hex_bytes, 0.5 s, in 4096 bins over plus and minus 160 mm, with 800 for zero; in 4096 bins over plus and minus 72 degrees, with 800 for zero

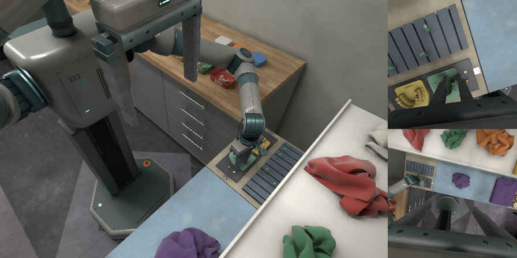R -52 264 292, 0 100 0, -65 0 -76, 128. L 203 878 528, -1 100 0, -83 0 -55, 28. Base. Camera 914, 0 77 63, 100 0 0

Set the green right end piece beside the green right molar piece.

80080080080080080000082C7446727FE80089FC8B800800800
